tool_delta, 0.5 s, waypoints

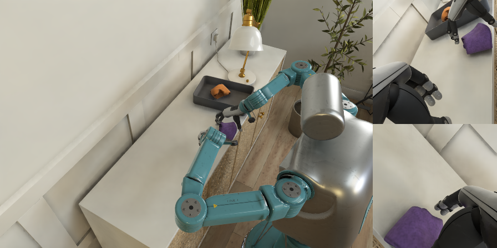R 205 1018 973, 0 100 0, -93 0 37, 96, tips 15 -12 123, 21 104 125, 4 106 126. L 81 954 772, 0 100 0, 27 0 -96, 30, tips 16 -24 124, 21 -69 125, 4 -69 125. Base. Camera 1063, 0 72 70, 100 0 0

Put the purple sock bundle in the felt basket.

R500500530499499499500t500501501i500500500m500500500 L500500500t500501500i500499500m500500500 B500500500
